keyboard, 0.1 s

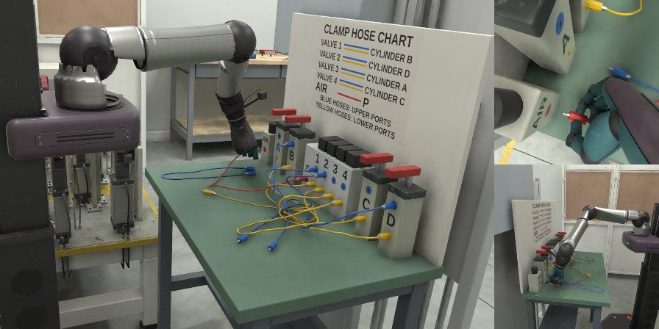R 54 492 1532, 21 73 65, 33 57 -75, 0, tips 18 37 105, 19 59 107, 6 45 63, -10 43 56, -22 42 51. Base. Camera 1393, 2 33 94, 100 -7 0

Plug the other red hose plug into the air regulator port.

> d3 f2 w3
